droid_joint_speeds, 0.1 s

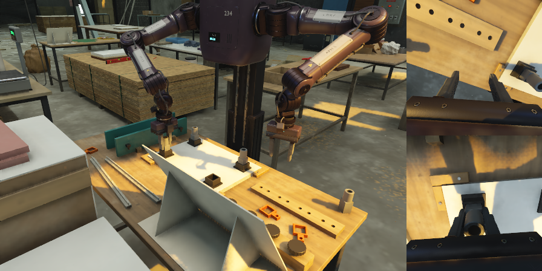R joints 67 29 -106 95 -63 -23 70, 382 -99 64, 0 0 -100, -99 12 0, 29. L joints 70 95 -111 126 -54 -21 -57, 246 373 130, 0 0 -100, 17 -99 0, 56. Torso joints 879. Base. Camera 1128 744 625, -70 -58 -42, -65 76 1

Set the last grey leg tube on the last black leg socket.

[-0.01, 0.00, 0.00, -0.01, 0.01, 0.00, -0.01, 1.00, 0.32, 0.44, -0.19, -0.52, 0.04, 0.46, -0.30, 0.49, 0.005, 0.000, 0.000, 0.00]
